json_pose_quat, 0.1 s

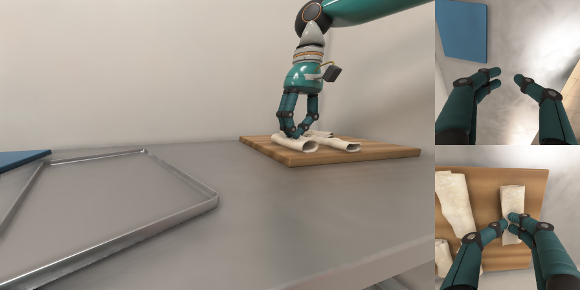R 507 -327 905, 0 7 -100, 2 100 7, 0, tips 0 -8 145, 12 9 146, -12 8 147. L 442 367 982, 17 1 -99, -98 -6 -17, 21, tips 0 20 145, 12 -19 146, -12 -19 146. Base. Head -18 12. Camera 184 -29 958, 93 -30 -21, -31 -95 0
{"right": {"position": [0.507, -0.327, 0.905], "rotation": [0.001, 0.011, 0.999, 0.037], "gripper": 0.000, "thumb": [0.000, -0.008, 0.145], "index": [0.012, 0.009, 0.146], "middle": [-0.012, 0.008, 0.147]}, "left": {"position": [0.442, 0.367, 0.982], "rotation": [0.063, -0.727, 0.681, -0.060], "gripper": 0.021, "thumb": [0.000, 0.020, 0.145], "index": [0.012, -0.019, 0.146], "middle": [-0.012, -0.019, 0.146]}, "base": [0.000, 0.000, 0.000], "head": [-0.313, 0.209]}

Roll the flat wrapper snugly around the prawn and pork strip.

{"right": {"position": [0.507, -0.330, 0.905], "gripper": 0.005, "thumb": [0.000, -0.013, 0.145], "index": [0.012, 0.010, 0.146], "middle": [-0.012, 0.010, 0.147]}, "left": {"index": [0.012, -0.019, 0.147]}}
